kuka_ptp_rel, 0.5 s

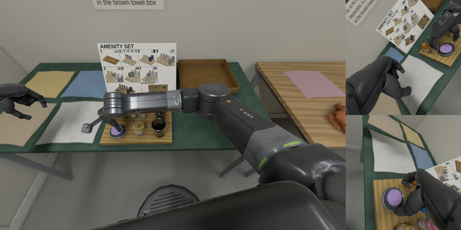R joints 73 -1 -88 84 43 -65 51, 445 184 89, 1 0 -100, 76 65 1, 69, tips 15 4 124, 24 89 126, 6 88 125, -10 40 66, -22 39 59. L joints 38 64 -12 96 83 -83 -20, 468 409 223, 0 0 -100, -82 57 0, 27, tips 15 -18 124, 16 -76 125, 6 -43 74, -10 -40 66, -21 -39 60. Torso joints 331. Base. Head -12 52. Camera 73 -12 594, 59 -13 -80, -21 -98 1

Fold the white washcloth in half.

R: PTP_REL {A1 8.67, A2 -2.27, A3 0.80, A4 -1.60, A5 4.75, A6 -6.81, A7 9.05}
L: GRIP(26.8)
